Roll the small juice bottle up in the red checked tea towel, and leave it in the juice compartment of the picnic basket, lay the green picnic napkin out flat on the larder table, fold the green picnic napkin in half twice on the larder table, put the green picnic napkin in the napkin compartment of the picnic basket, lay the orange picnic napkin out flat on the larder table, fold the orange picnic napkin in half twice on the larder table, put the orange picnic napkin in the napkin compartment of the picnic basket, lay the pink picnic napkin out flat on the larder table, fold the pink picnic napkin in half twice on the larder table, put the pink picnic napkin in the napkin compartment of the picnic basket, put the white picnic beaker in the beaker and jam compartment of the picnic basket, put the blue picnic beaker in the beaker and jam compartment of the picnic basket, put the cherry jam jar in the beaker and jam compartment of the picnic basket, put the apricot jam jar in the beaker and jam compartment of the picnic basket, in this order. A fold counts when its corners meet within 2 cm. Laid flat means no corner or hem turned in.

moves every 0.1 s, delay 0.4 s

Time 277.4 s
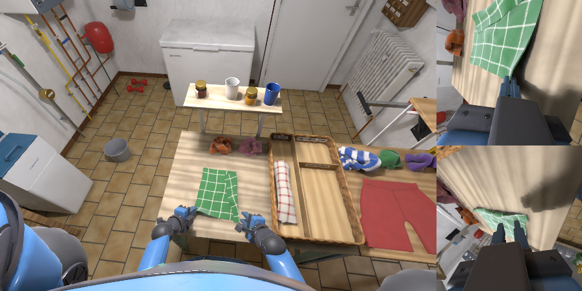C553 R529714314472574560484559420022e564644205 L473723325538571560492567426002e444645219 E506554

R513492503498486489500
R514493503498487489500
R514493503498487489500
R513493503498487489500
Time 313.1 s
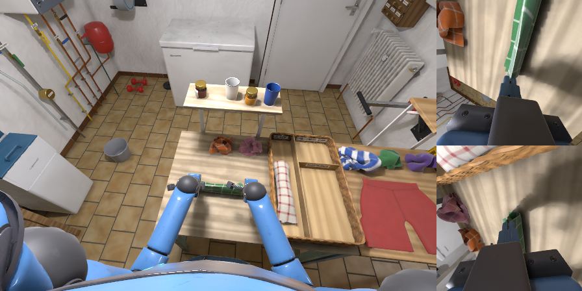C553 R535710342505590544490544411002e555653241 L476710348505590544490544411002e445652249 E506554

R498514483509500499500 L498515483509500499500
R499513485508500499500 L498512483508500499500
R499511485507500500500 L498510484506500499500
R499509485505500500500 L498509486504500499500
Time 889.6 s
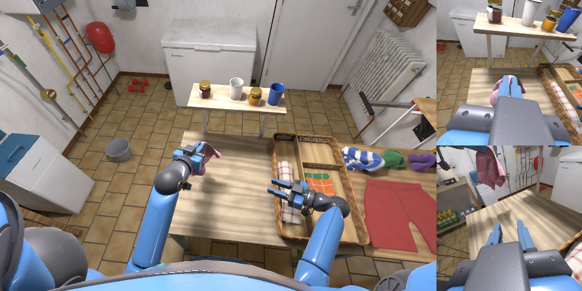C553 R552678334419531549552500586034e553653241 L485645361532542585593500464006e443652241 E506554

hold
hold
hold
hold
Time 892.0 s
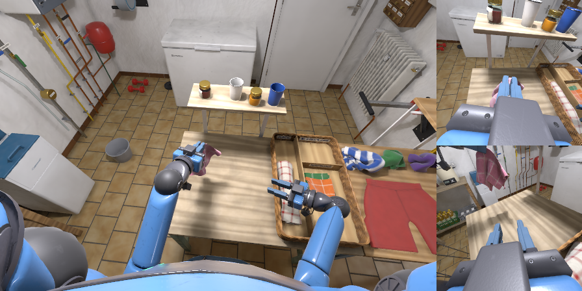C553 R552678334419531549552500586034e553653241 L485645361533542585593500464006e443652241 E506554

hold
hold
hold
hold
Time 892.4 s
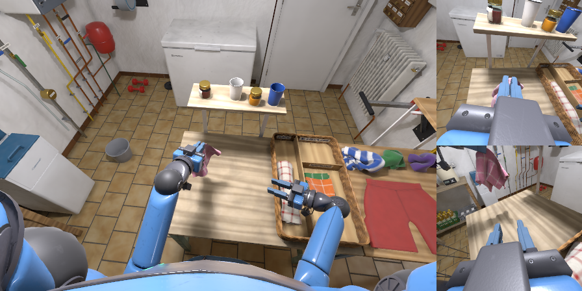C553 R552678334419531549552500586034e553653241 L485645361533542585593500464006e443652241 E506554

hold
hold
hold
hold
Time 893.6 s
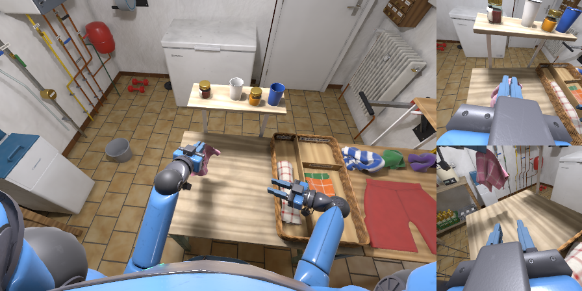C553 R552678334419531549552500586034e553653241 L485645361532542585593500464006e443652241 E506554

hold
hold
hold
hold
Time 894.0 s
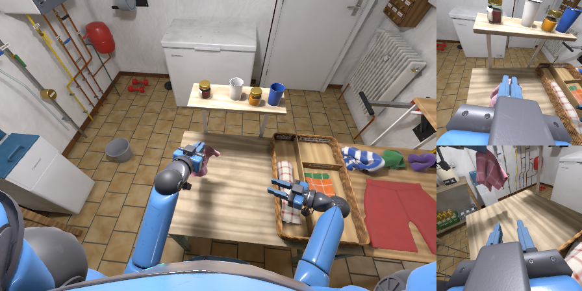C553 R552678334419531549552500586034e553653241 L485645361532542585593500464006e443652241 E506554

hold
hold
hold
hold
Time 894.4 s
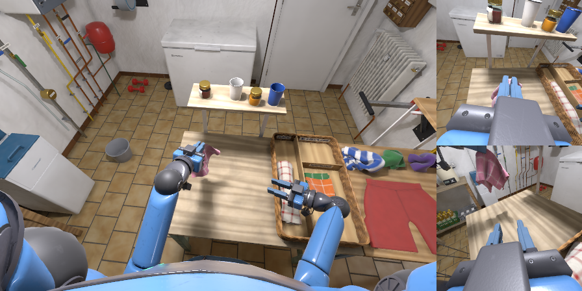C553 R552678334419531549552500586034e553653241 L485645361532542585593500464006e443652241 E506554

hold
hold
hold
hold
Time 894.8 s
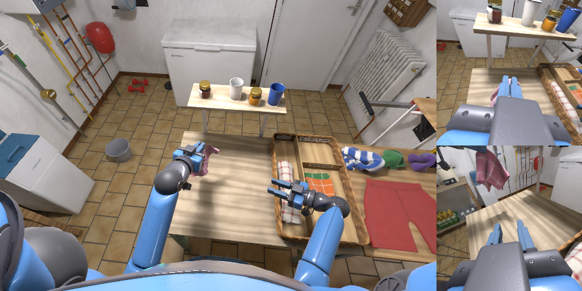C553 R552678334419531549552500586034e553653241 L485645361533542585593500464006e443652241 E506554

hold
hold
hold
hold
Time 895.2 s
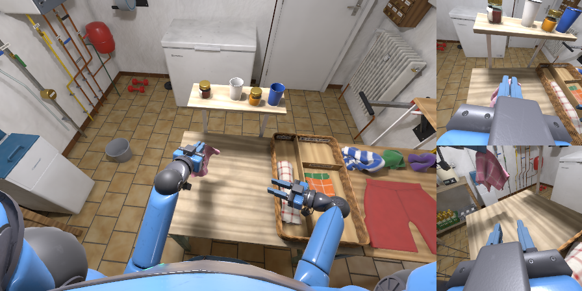C553 R552678334419531549552500586034e553653241 L485645361532542585593500464006e443652241 E506554

hold
hold
hold
hold
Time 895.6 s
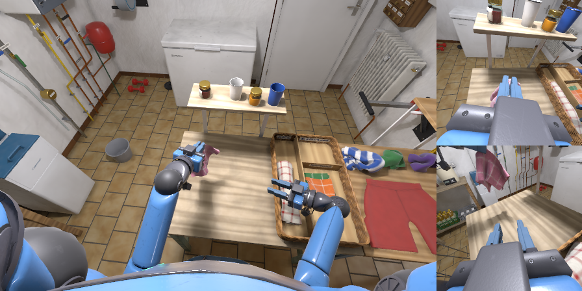C553 R552678334419531549552500586034e553653241 L485645361532542585593500464006e443652241 E506554

hold
hold
hold
hold
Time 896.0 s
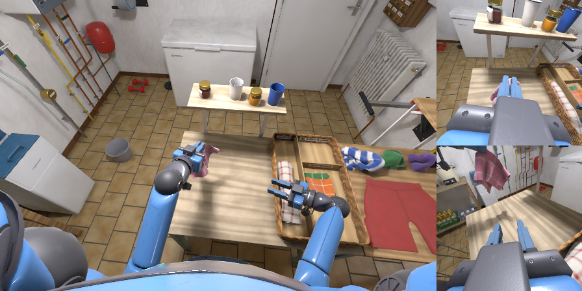C553 R552678334419531549552500586034e553653241 L485645361532542585593500464006e443652241 E506554

hold
hold
hold
hold
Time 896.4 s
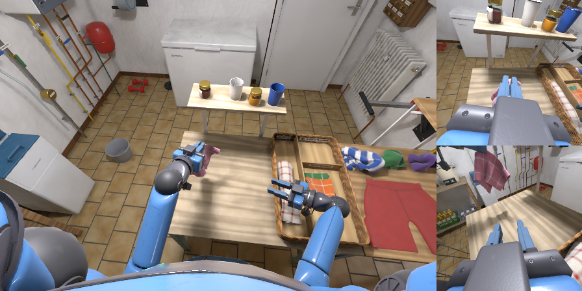C553 R552678334419531549552500586034e553653241 L485645361532542585593500464006e443652241 E506554

hold
hold
hold
hold
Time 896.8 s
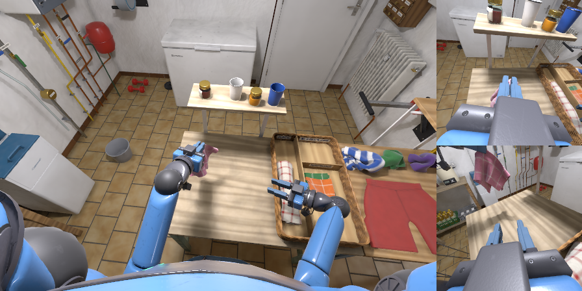C553 R552678334419531549552500586034e553653241 L485645361532542585593500464006e443652241 E506554

hold
hold
hold
hold
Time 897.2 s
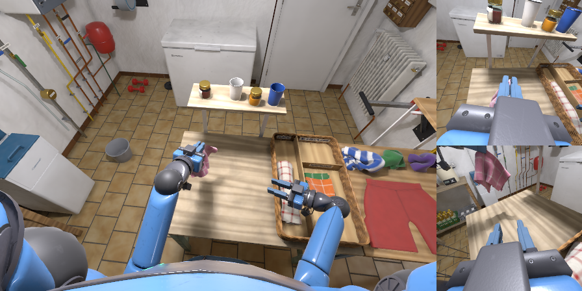C553 R552678334419531549552500586034e553653241 L485645361532542585593500464006e443652241 E506554

hold
hold
hold
hold
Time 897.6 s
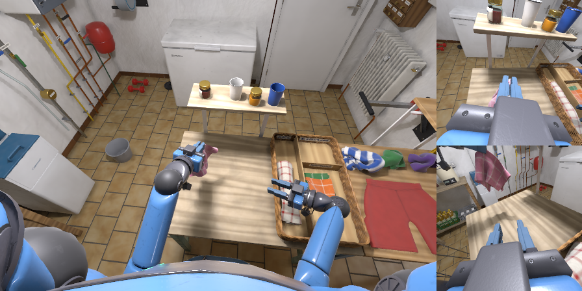C553 R552678334419531549552500586034e553653241 L485645361532542585593500464006e443652241 E506554

hold
hold
hold
hold
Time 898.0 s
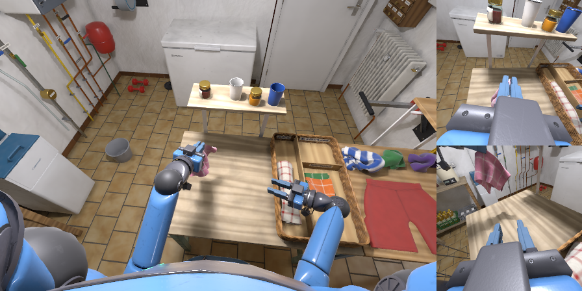C553 R552678334419531549552500586034e553653241 L485645361533542585593500464006e443652241 E506554

hold
hold
hold
hold
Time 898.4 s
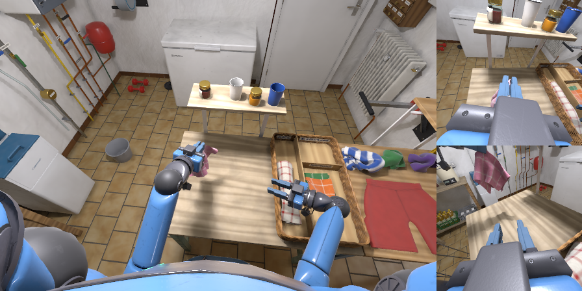C553 R552678334419531549552500586034e553653241 L485645361532542585593500464006e443652241 E506554

hold
hold
hold
hold
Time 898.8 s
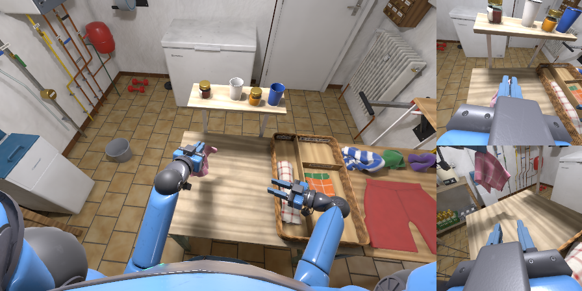C553 R552678334419531549552500586034e553653241 L485645361532542585593500464006e443652241 E506554

hold
hold
hold
hold
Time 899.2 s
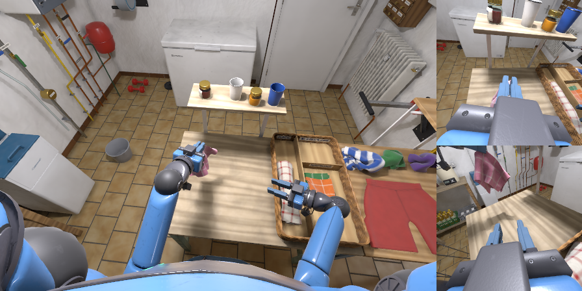C553 R552678334419531549552500586034e553653241 L485645361533542585593500464006e443652241 E506554

hold
hold
hold
hold
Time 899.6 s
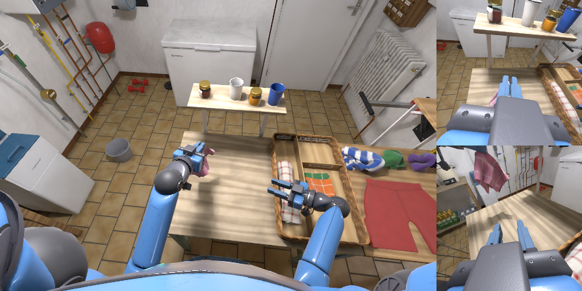C553 R552678334419531549552500586034e553653241 L485645361532542585593500464006e443652241 E506554

hold
hold
hold
hold
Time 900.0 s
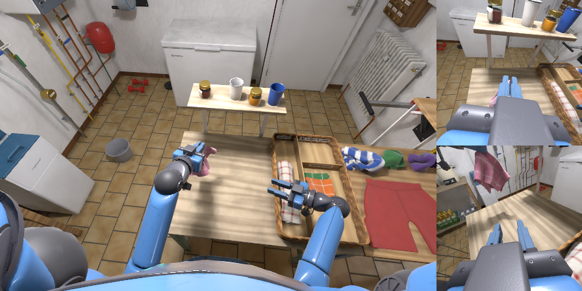C553 R552678334419531549552500586034e553653241 L485645361532542585593500464006e443652241 E506554

hold
hold
hold
hold
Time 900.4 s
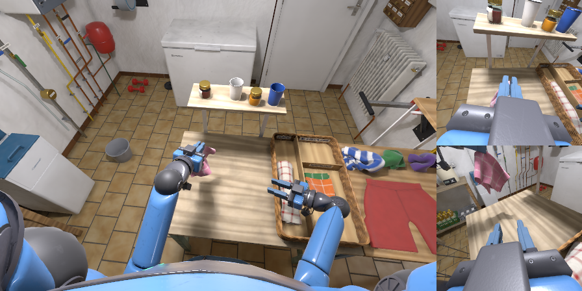C553 R552678334419531549552500586034e553653241 L485645361533542585593500464006e443652241 E506554

hold
hold
hold
hold
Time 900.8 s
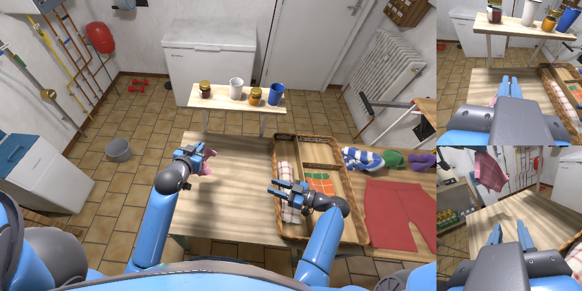C553 R552678334419531549552500586034e553653241 L485645361533542585593500464006e443652241 E506554

hold
hold
hold
hold
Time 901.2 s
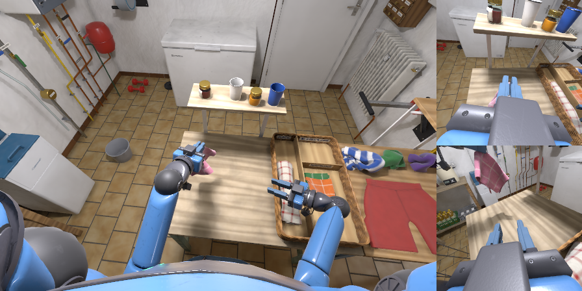C553 R552678334419531549552500586034e553653241 L485645361532542585593500464006e443652241 E506554

hold
hold
hold
hold
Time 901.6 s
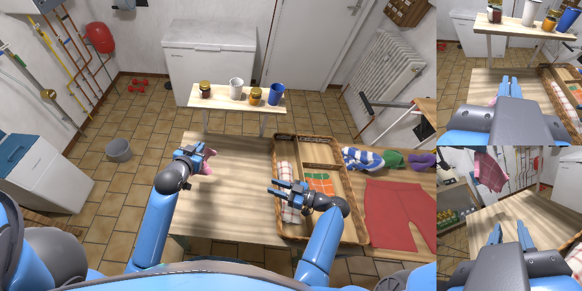C553 R552678334419531549552500586034e553653241 L485645361532542585593500464006e443652241 E506554

hold
hold
hold
hold
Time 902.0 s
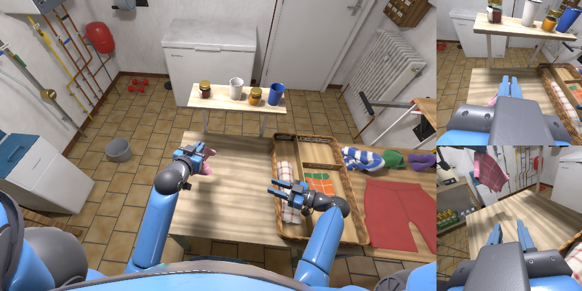C553 R552678334419531549552500586034e553653241 L485645361532542585593500464006e443652241 E506554

hold
hold
hold
hold
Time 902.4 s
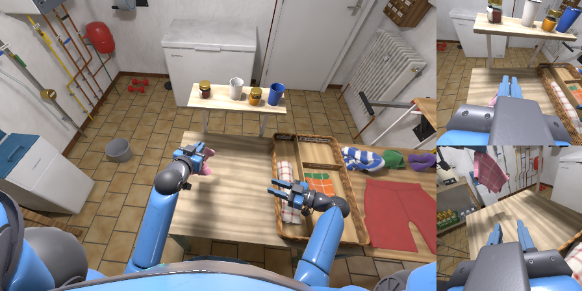C553 R552678334419531549552500586034e553653241 L485645361533542585593500464006e443652241 E506554

hold
hold
hold
hold
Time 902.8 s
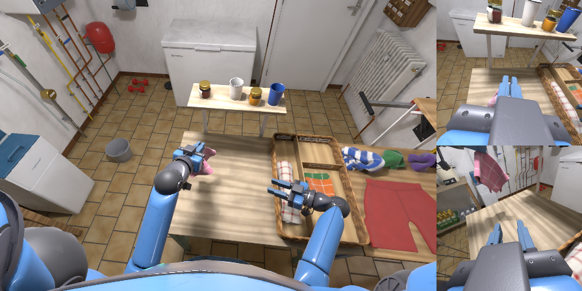C553 R552678334419531549552500586034e553653241 L485645361532542585593500464006e443652241 E506554

hold
hold
hold
hold
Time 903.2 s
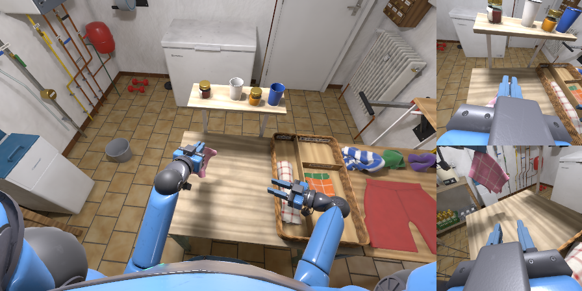C553 R552678334419531549552500586034e553653241 L485645361532542585593500464006e443652241 E506554

hold
hold
hold
hold
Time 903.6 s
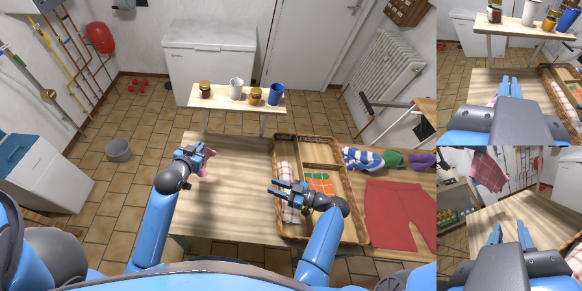C553 R552678334419531549552500586034e553653241 L485645361532542585593500464006e443652241 E506554

hold
hold
hold
hold
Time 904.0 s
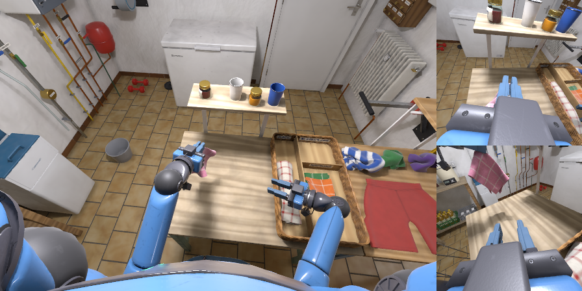C553 R552678334419531549552500586034e553653241 L485645361532542585593500464006e443652241 E506554

hold
hold
hold
hold
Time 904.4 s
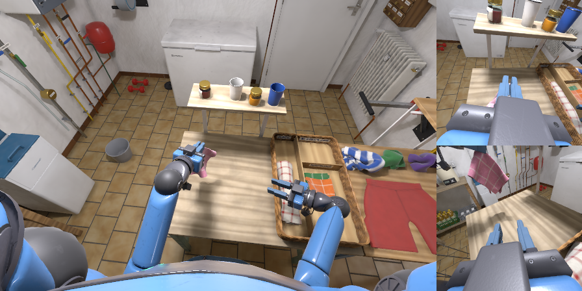C553 R552678334419531549552500586034e553653241 L485645361532542585593500464006e443652241 E506554

hold
hold
hold
hold
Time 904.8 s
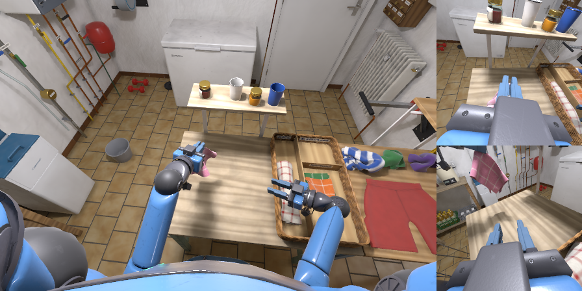C553 R552678334419531549552500586034e553653241 L485645361532542585593500464006e443652241 E506554

hold
hold
hold
hold
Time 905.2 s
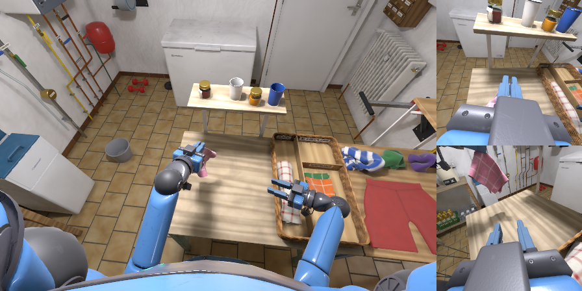C553 R552678334419531549552500586034e553653241 L485645361532542585593500464006e443652241 E506554

hold
hold
hold
hold
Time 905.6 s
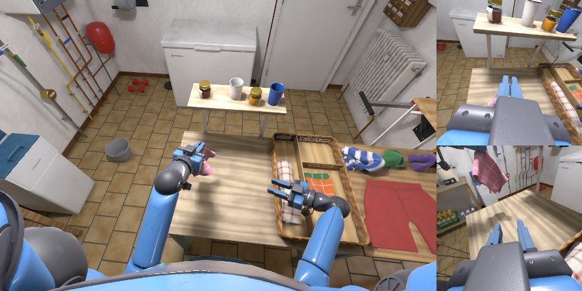C553 R552678334419531549552500586034e553653241 L485645361532542585593500464006e443652241 E506554

hold
hold
hold
hold
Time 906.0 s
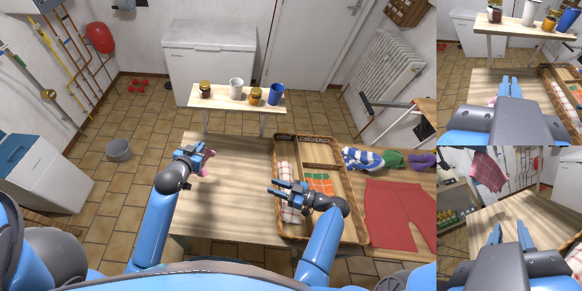C553 R552678334419531549552500586034e553653241 L485645361532542585593500464006e443652241 E506554

hold
hold
hold
hold
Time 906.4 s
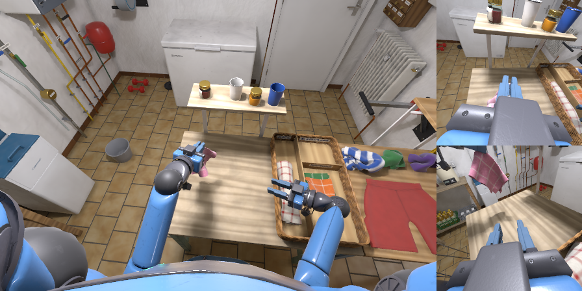C553 R552678334419531549552500586034e553653241 L485645361533542585593500464006e443652241 E506554

hold
hold
hold
hold
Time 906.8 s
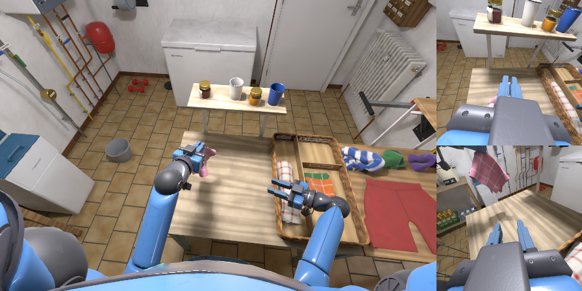C553 R552678334419531549552500586034e553653241 L485645361532542585593500464006e443652241 E506554

hold
hold
hold
hold
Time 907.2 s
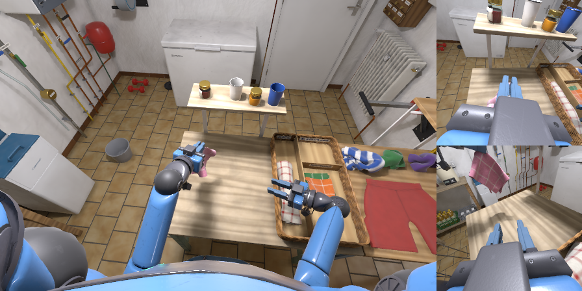C553 R552678334419531549552500586034e553653241 L485645361532542585593500464006e443652241 E506554

hold
hold
hold
hold
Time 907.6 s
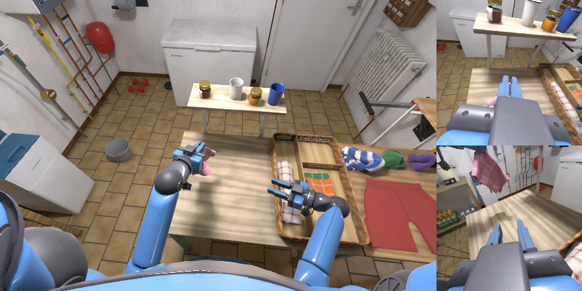C553 R552678334419531549552500586034e553653241 L485645361532542585593500464006e443652241 E506554

hold
hold
hold
hold
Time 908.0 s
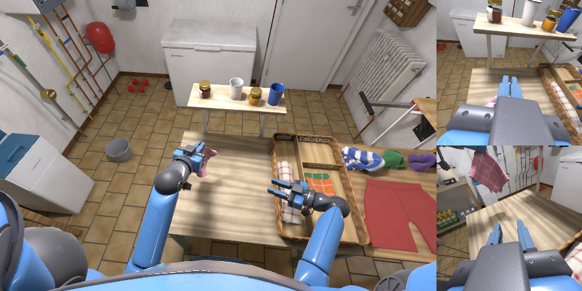C553 R552678334419531549552500586034e553653241 L485645361532542585593500464006e443652241 E506554

hold
hold
hold
hold
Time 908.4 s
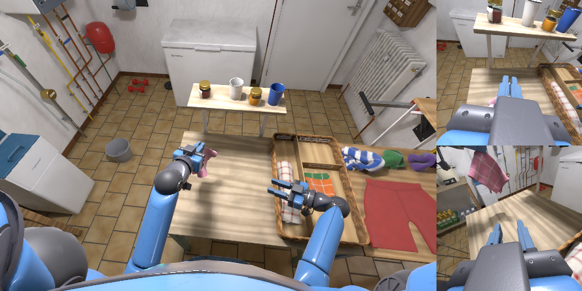C553 R552678334419531549552500586034e553653241 L485645361532542585593500464006e443652241 E506554

hold
hold
hold
hold
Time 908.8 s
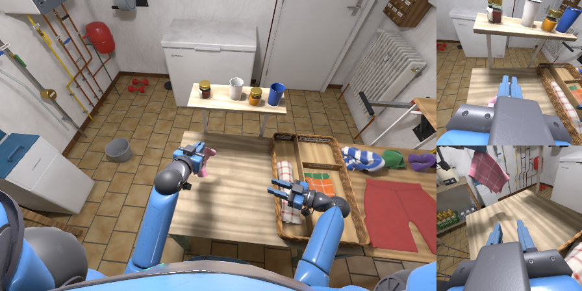C553 R552678334419531549552500586034e553653241 L485645361532542585593500464006e443652241 E506554

hold
hold
hold
hold
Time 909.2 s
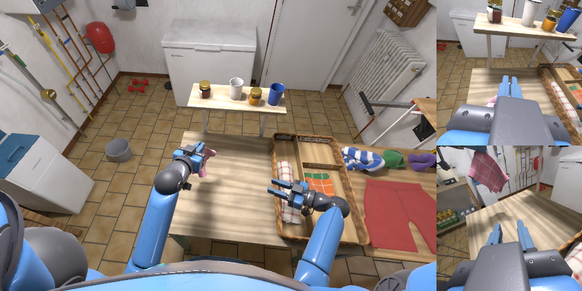C553 R552678334419531549552500586034e553653241 L485645361532542585593500464006e443652241 E506554

hold
hold
hold
hold
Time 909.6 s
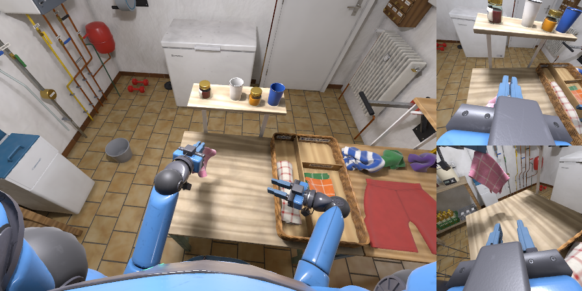C553 R552678334419531549552500586034e553653241 L485645361532542585593500464006e443652241 E506554

hold
hold
hold
hold
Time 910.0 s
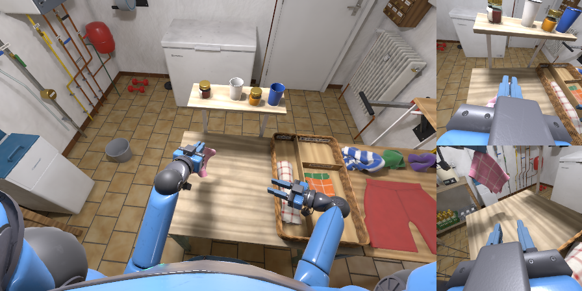C553 R552678334419531549552500586034e553653241 L485645361533542585593500464006e443652241 E506554

hold
hold
hold
hold
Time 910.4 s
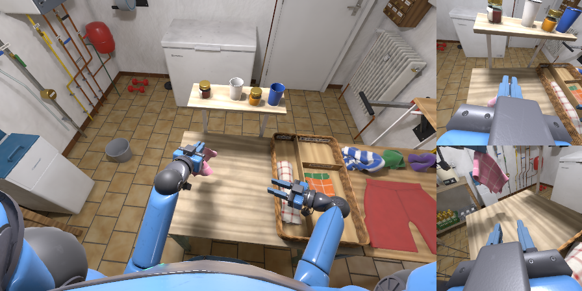C553 R552678334419531549552500586034e553653241 L485645361533542585593500464006e443652241 E506554

hold
hold
hold
hold
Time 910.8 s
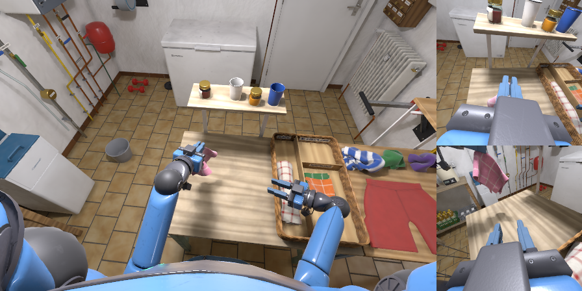C553 R552678334419531549552500586034e553653241 L485645361532542585593500464006e443652241 E506554

hold
hold
hold
hold
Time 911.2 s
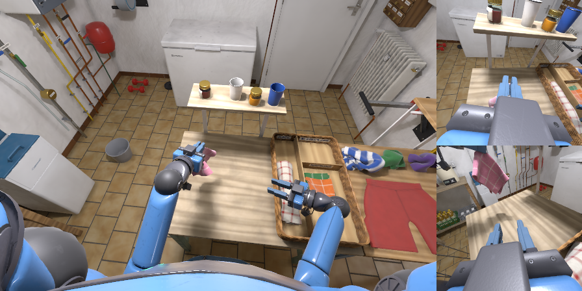C553 R552678334419531549552500586034e553653241 L485645361532542585593500464006e443652241 E506554

hold
hold
hold
hold
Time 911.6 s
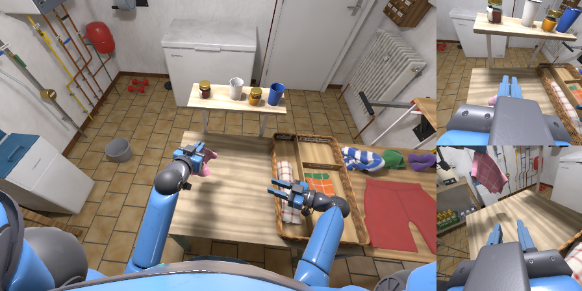C553 R552678334419531549552500586034e553653241 L485645361532542585593500464006e443652241 E506554

hold
hold
hold
hold
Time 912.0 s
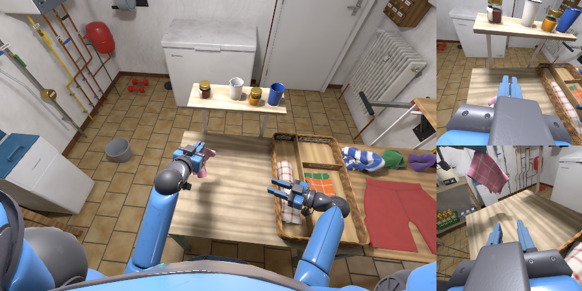C553 R552678334419531549552500586034e553653241 L485645361532542585593500464006e443652241 E506554

hold
hold
hold
hold
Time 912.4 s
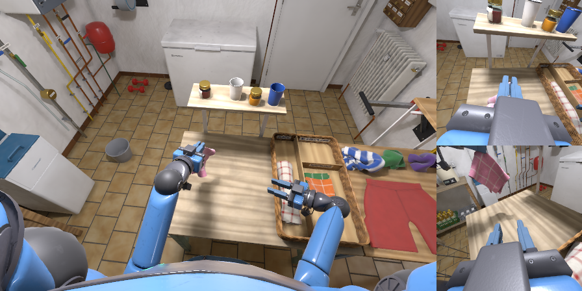C553 R552678334419531549552500586034e553653241 L485645361533542585593500464006e443652241 E506554

hold
hold
hold
hold
